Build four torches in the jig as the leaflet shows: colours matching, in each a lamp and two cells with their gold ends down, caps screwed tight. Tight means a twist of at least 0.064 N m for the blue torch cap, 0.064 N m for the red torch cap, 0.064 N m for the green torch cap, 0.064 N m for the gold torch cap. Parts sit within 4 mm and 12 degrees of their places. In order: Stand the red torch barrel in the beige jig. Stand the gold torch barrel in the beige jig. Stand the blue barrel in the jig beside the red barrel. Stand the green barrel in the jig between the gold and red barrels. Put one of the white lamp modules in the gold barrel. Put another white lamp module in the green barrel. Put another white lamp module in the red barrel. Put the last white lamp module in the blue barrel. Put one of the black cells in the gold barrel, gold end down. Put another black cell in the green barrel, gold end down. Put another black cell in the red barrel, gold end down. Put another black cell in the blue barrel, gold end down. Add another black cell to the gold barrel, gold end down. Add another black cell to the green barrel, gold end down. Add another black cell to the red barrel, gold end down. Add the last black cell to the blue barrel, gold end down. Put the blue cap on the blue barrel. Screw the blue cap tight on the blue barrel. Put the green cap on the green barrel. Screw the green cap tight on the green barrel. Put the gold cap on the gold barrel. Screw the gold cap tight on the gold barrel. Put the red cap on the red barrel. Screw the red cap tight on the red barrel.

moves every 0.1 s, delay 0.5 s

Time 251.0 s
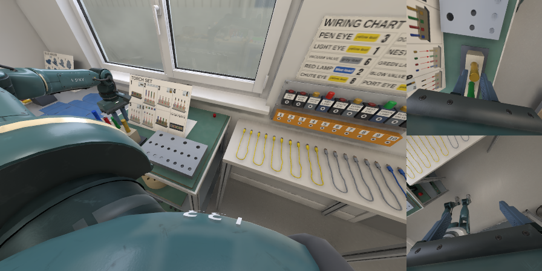C545 R624524250500600501579500439110e607489179 L405605383500600500462500407029e397530311 E538544

L500500500500447501500
L500500500500466500500
L500500500500486500500
hold
L500500500500500500487
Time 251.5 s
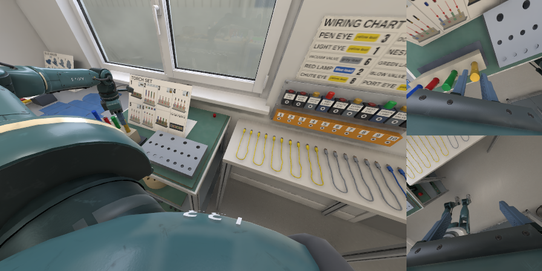C545 R624524250500600501579500439110e607489179 L404605383500600500568500427029e397528312 E538544

hold
hold
hold
L500500500
L500500500500501500495
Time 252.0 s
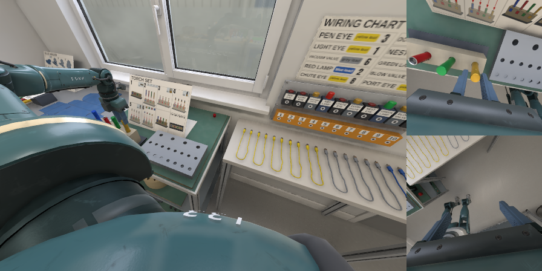C545 R624524250500600501579500439110e607489179 L404605383500600500592500460029e397528312 E538544

hold
L500500500500500500500
hold
L500500500500504500500
L500500500500523500500
L500500500500543500500e498504498
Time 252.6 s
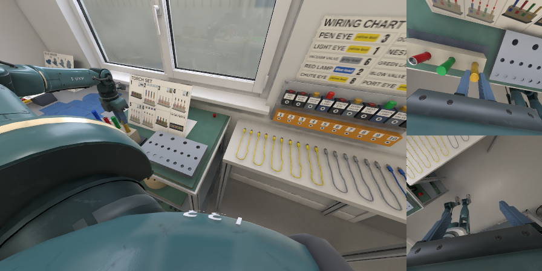C545 R624524250500600501579500439110e607489179 L404605383500600500591500459020e397528312 E538544

L500500500499555500500
L500500500499557500500
L500500500499557499500
L500500499499557499500
L500500499500557500500
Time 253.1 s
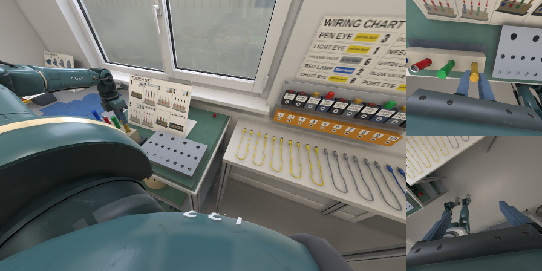C545 R624524250500600501579500439110e607489179 L404605383500600500581500441020e397528312 E538544

L500500499500557500500
L500500500499557500500
L499500500499557500500
L499500499499557500500
L499500499499555500500
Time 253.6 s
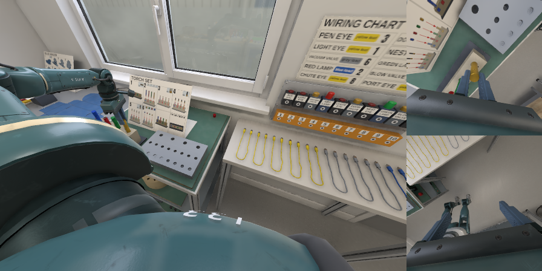C545 R624524250500600501579500439110e607489179 L405605383500600501482501402020e397529311 E538544

L499500499499542500500e499505500
L499500499499528500500
L499500499499521500500
L499500499499519501500
L500500499499518501500
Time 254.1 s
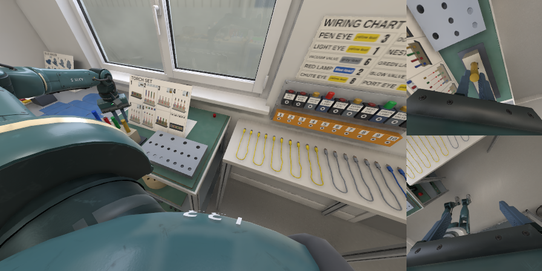C545 R624524250500600501579500439110e607489179 L405605384500600501407500464020e397529311 E538544

L499500499500521501500
L499500499500534500500
L499500500499548500500
L499500500499555500500
L499500500499557500500
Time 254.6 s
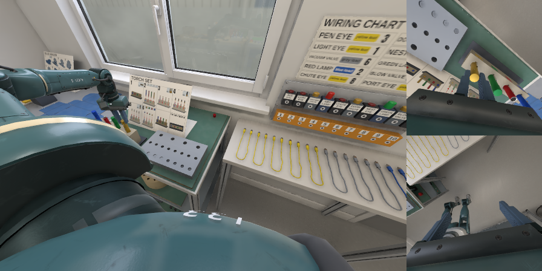C545 R624524250500600501579500439110e607489179 L405605383500600500400500505020e396530311 E538544

L499500500500557500500
L500500500500557500500
L500500499499557500500
L499500500499558500500
L499500500499557500500e499505499
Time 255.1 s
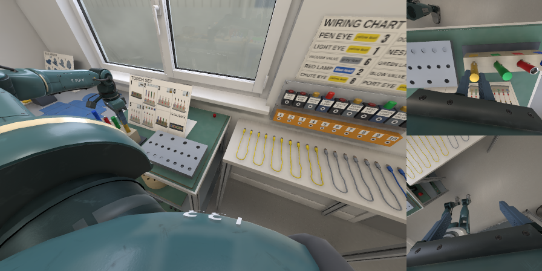C545 R624524250500600501579500439110e607489179 L405605383500600500436500577020e396530311 E538544

L499500499499557500500
L500500499499557500500
L500500500499557500500
L500500500499557500500
L499499499499554500500
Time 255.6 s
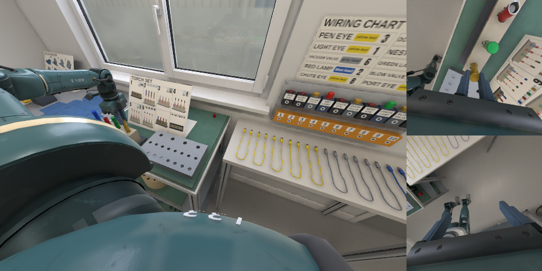C545 R624524250500600501579500439110e607489179 L405606384500600500523500597020e396530311 E538544

L499499499499535500500
hold
hold
L500500500
L500500500500500501510
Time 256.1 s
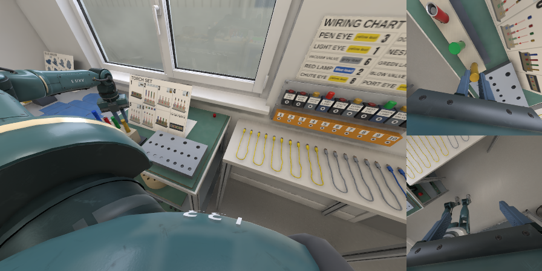C545 R624524250500600501579500439110e607489179 L405605384500600501595500531020e396531311 E538544

L500500500500500501509
hold
hold
L500500500500496500500
L500500500500477500500
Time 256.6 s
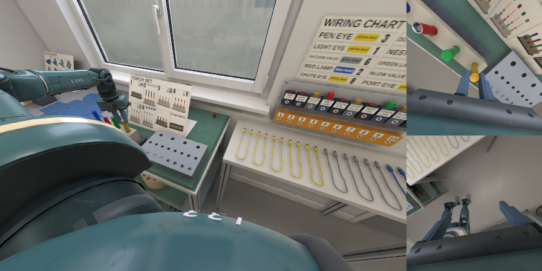C545 R624524250500600501579500439110e607489179 L404605383500600500599500511024e396531311 E538544

L500500500500457500500
L500500500500446500500
L500500500501443500500
L500500500501442500500
L500500500500443500500e499502498
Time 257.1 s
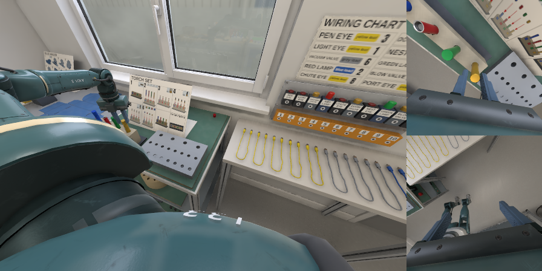C545 R624524250500600501579500439110e607489179 L404605383500600500599500516029e396531311 E538544

L500500500500443501500
L500500500500443501500
L500500500500443500500
L500499500501443500500
L500500500501443501500
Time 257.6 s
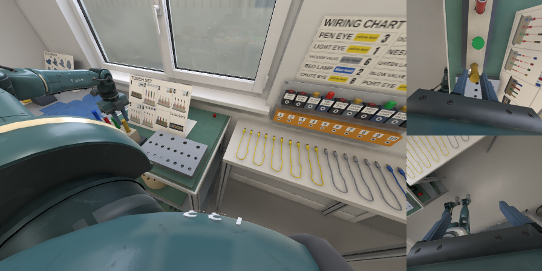C545 R624524250500600501579500439110e607489179 L404605383500600500532500595029e396531311 E538544

L500500500500443501500
L500500500500442500500
L500500500500442500500
L500500500501443501500e499501499
L500500500501443501500
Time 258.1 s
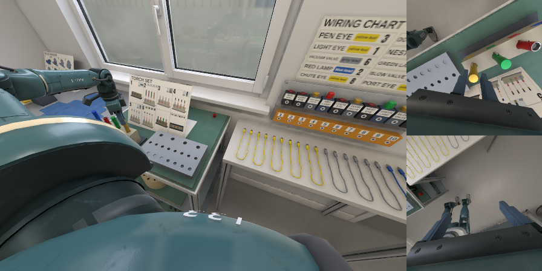C545 R624524250500600501579500439110e607489179 L404605383500600500444500583029e396531311 E538544

L501500500500443500500
L500500500500443500500
L500500500500443501500
L500500500500443501500
L500500500501443500500
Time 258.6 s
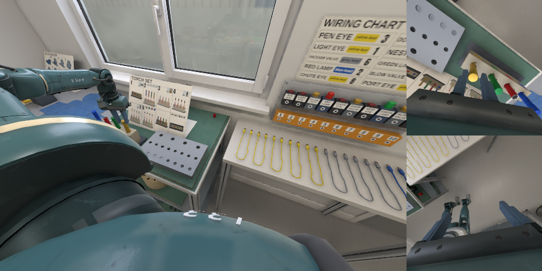C545 R624524250500600501579500439110e607489179 L404606383500600500400500495029e397530311 E538544

L500500500501443500500
L500500500500443500500e500500499
L500500500500443501500
L500500500500443501500
L500500500500443501500
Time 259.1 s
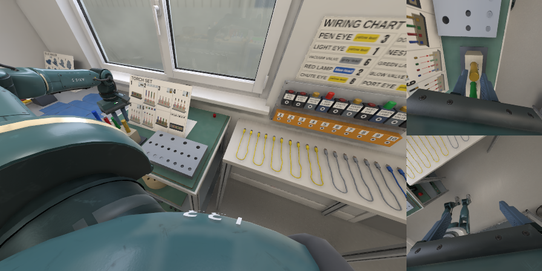C545 R624524250500600501579500439110e607489179 L404606383500600500462500407029e397529312 E538544

L500500500500442500500
L500500500501446500500e499501499
L500500500501466500500
L500500500500487500500
hold
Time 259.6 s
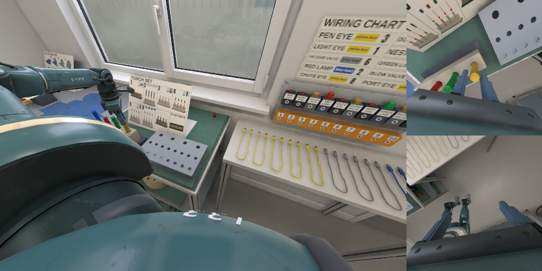C545 R624524250500600501579500439110e607489179 L404605383499600500560500420029e397528312 E538544

L500500500500500500487
hold
hold
hold
hold
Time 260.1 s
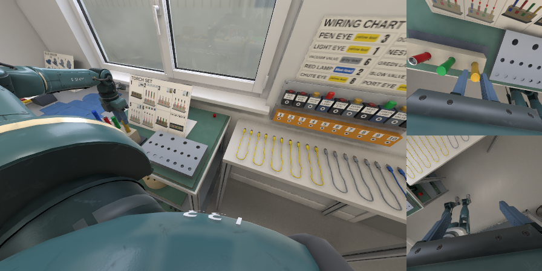C545 R624524250500600501579500439110e607489179 L404605383500600500592500460029e397529312 E538544

L500500500500500500495
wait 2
L500500500500523500500
L500500500499546500500
L500500500499556500500
L500500500499557500500
L500500500500558499500
L500500500500557499500
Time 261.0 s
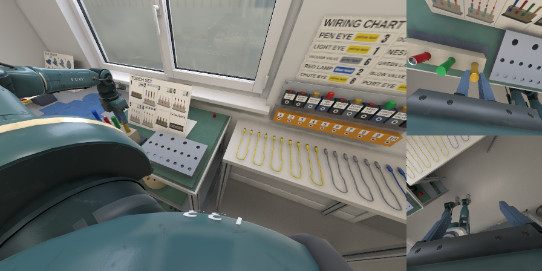C545 R624524250500600501579500439110e607489179 L404605383500600500591500458020e397529311 E538544

L500500499499557500500
L500500499499557500500
L500500499499557500500
L499500500499557500500e499504499
L499500500499557500500
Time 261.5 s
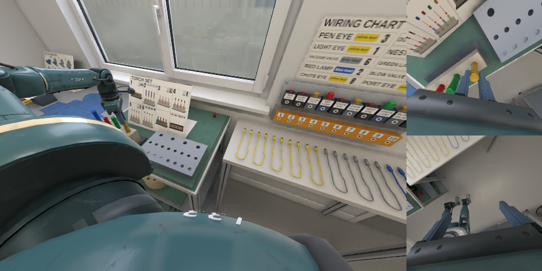C545 R624524250500600501579500439110e607489179 L405605384500600500522500403020e397529312 E538544

L499500499499557500500
L500500499499558500500
L499500499499558500500
L499500499499557500500
L499500499499557500500
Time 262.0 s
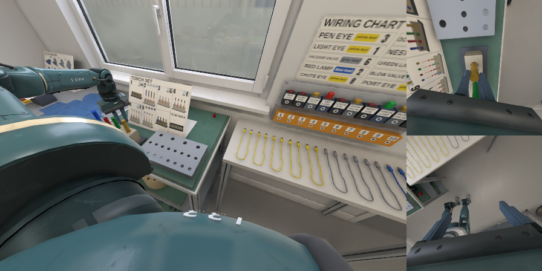C545 R624524250500600501579500439110e607489179 L405606384500600501428500430020e397529311 E538544

L499499499499557500500
L499500500500557500500e499504500
L500500500500557500500
L500499500500557500500
L500499500499557500500
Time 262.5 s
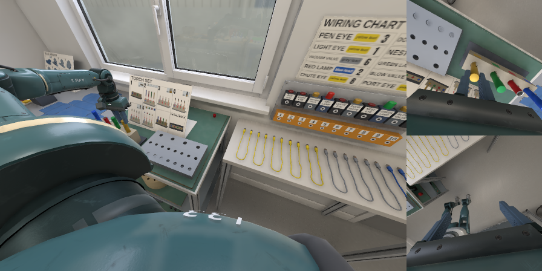C545 R624524250500600501579500439110e607489179 L405606383500600500406500535020e397530311 E538544

L500499500499557500500
L500500499499558500500
L499500499499557499500
L499500499499557500500
L500500500499557500500
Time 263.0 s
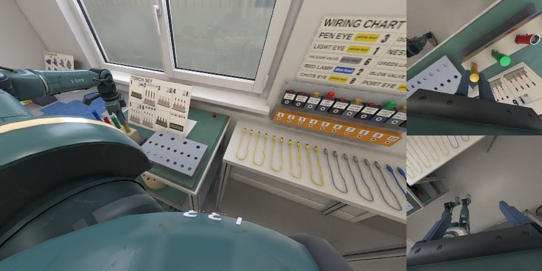C545 R624524250500600501579500439110e607489179 L405605383500600501472499596020e396531311 E538544

L500500500499558500500
L500499500499554500500e499505499
L499499499499534500500
hold
L500500499500502501500
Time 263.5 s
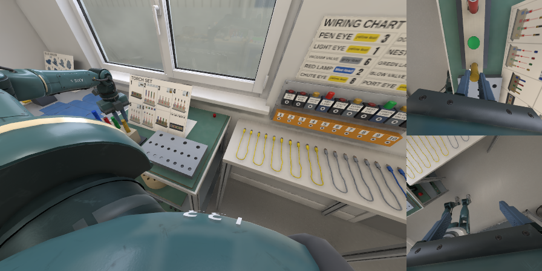C545 R624524250500600501579500439110e607489179 L405605383500600501567499574020e396531311 E538544

L500500500
hold
L499500500499500500510
L499500500499500500509
hold
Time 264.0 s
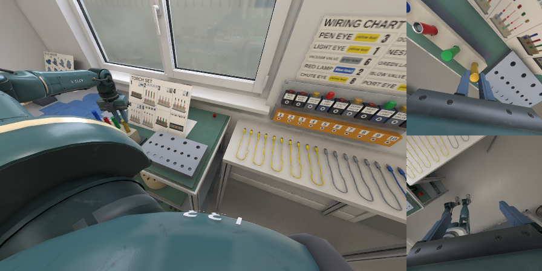C545 R624524250500600501579500439110e607489179 L404605383501600500599499511020e396532311 E538544

L501500500
L501500500500497500500
L501500500501479500500
L500500500501458501500
L500500500500448501500
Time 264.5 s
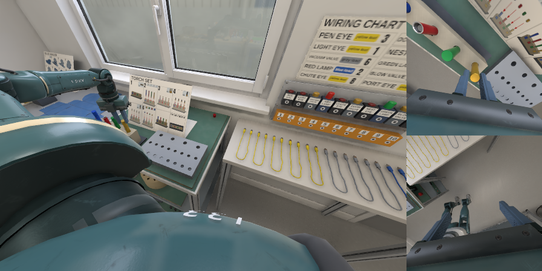C545 R624524250500600501579500439110e607489179 L404605383500600500599500511029e396532311 E538544

L500500500500446500500
L500500500500445500500
L500499500501445500500
L500500500501446500500
L500500500500445501500
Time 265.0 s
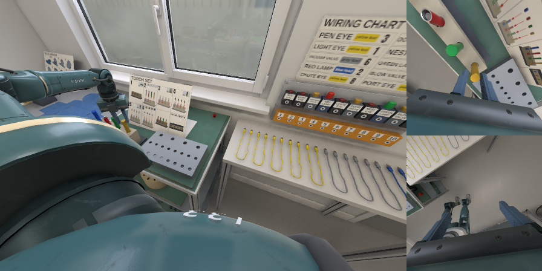C545 R624524250500600501579500439110e607489179 L404605383499600500588500548029e396531311 E538544

L500500500500445501500
L500500500500446500500
L500500500501446500500e499501499
L499500500501445501500
L500500500500446501500
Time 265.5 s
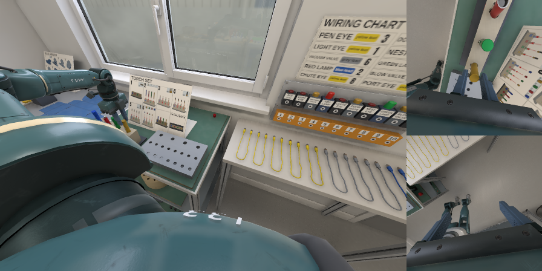C545 R624524250500600501579500439110e607489179 L404605383500600500509500600029e397531311 E538544

L500500500500445500500
L501500500500445500500
L500500500501449501500
L500500500500468501500
L500500500500488500500
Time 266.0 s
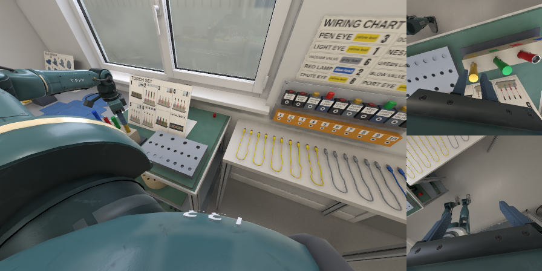C545 R624524250500600501579500439110e607489179 L404606383500600500422499562029e397531311 E538544

L500500500
L500500500500500500487
hold
L500500500
hold
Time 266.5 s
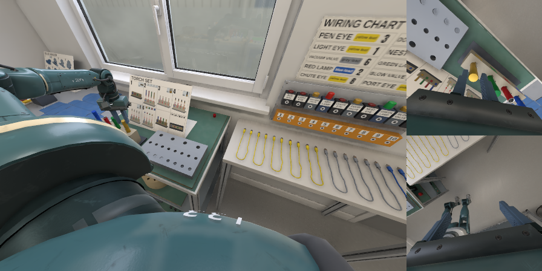C545 R624524250500600501579500439110e607489179 L404606383499600500400499491029e397530312 E538544

hold
L500500500500500500495
hold
hold
L500500500500522500500
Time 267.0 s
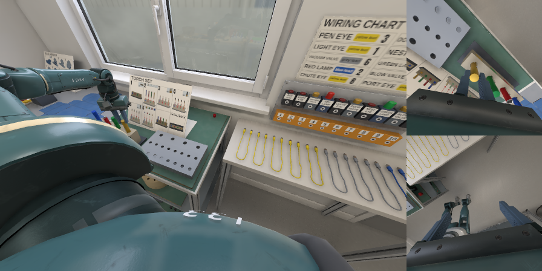C545 R624524250500600501579500439110e607489179 L405605383500600500401500489020e397530312 E538544

L500500500500543500500
L499500500500553499500e499502499
L499500500500554499500
L500500500499554500500
L500500500499554500500
L500500500499555500500
L500500499500555500500
L500500499500555500500
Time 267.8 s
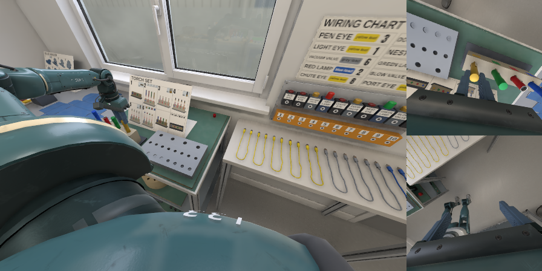C545 R624524250500600501579500439110e607489179 L404605383500600500411500546020e396530311 E538544

L499500499499552500500e499504500
L499500500499541500500
L500500500499529500500
L500500500499523500500
L500500499499522500500
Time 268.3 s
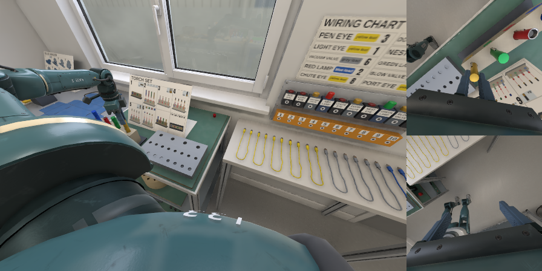C545 R624524250500600501579500439110e607489179 L405605383500600501489499599020e396530311 E538544

L499500499499522500500
L499500500499521500500
L499500500499521500500
L499500500500521500500
L499500500500516500500
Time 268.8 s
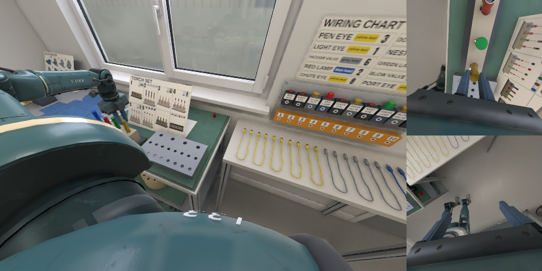C545 R624524250500600501579500439110e607489179 L405606384500600501549500587020e396531311 E538544

L500500500500497500500
hold
hold
hold
hold
